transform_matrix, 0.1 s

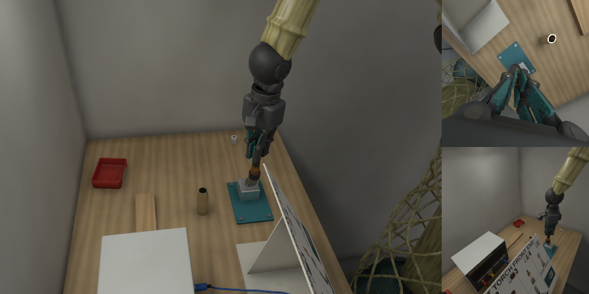R 589 -353 197, 1 0 -100, 22 -97 1, 7. Base. Camera 1077 176 785, -45 -63 -63, -83 56 4
matrix: 0.975 0.224 0.007 0.589 0.224 -0.975 -0.004 -0.353 0.006 0.006 -1.000 0.197; gripper: 0.007
base: 0.000 0.000 0.000

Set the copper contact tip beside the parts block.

matrix: 0.777 0.630 0.008 0.588 0.630 -0.777 0.000 -0.353 0.006 0.005 -1.000 0.199; gripper: 0.000
